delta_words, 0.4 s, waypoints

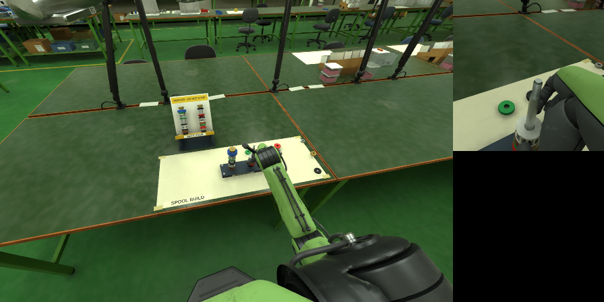R 118 586 489, -35 90 26, 59 0 81, 25, tips 17 19 107, 17 74 108, 6 44 67, -10 41 59. Base. Head -18 48. Camera 663, 0 74 67, 100 0 0

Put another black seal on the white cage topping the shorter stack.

R right 26 up 24 near 15 tipnear 1 cw 6 open 1t499499500i500501500m500500506r500500507 B500500500 E501499
